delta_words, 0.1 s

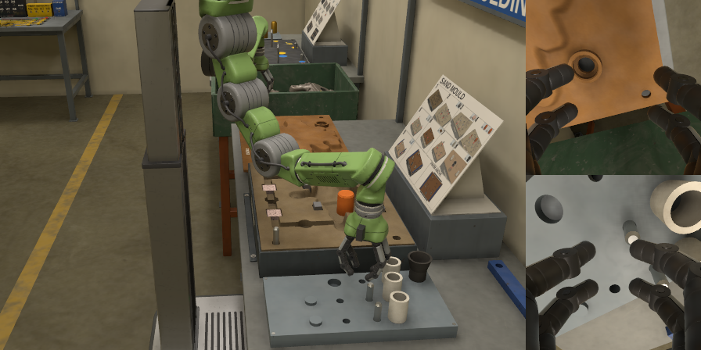R 229 768 1095, -2 100 -1, 88 1 -47, 26, tips 18 -21 146, 18 21 146, -18 21 147, -18 -22 146. L -24 695 2221, 0 100 0, -97 0 25, 63, tips 18 39 147, 18 -39 147, -18 -39 147, -18 39 147. Base. Camera 891, 0 43 90, 100 0 0

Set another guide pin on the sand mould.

R right 11 down 13 near 10 cw 7 tipright 1 open 1i500500500m500500500r500500500 L tipaway 0t500499500i500500500m500500500r500500500 B500500500
